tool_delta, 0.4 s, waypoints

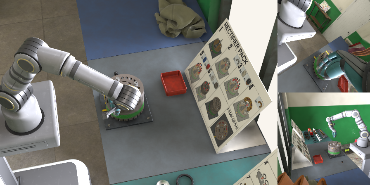R -102 1125 869, 0 100 0, -37 0 93, 5, tips 13 31 103, 20 51 105, 5 47 104. Base. Camera 1279, -2 76 65, 100 2 0

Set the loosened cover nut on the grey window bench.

R512483530500500560495t500511496i498492497m500497498
